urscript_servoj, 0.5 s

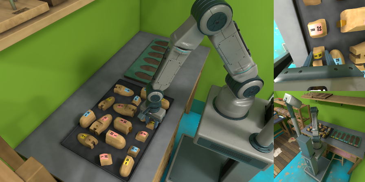R joints -35 32 -3 130 5 18 -55, 381 203 24, 0 0 -100, 99 -14 0, 38. Torso joints 516. Base. Camera 202 727 802, 31 -63 -71, -90 -44 0
servoj([-0.6121, 0.5598, -0.0567, 2.2633, 0.0942, 0.3188, -0.9566])
rq_move(167)
set_torso([0.516])
set_base([0.000, 0.000, 0.0000])

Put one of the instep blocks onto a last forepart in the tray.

servoj([-0.6292, 0.4870, -0.0706, 2.2397, 0.0799, 0.4157, -0.9374])
rq_move(174)
set_base([0.000, 0.000, 0.0001])
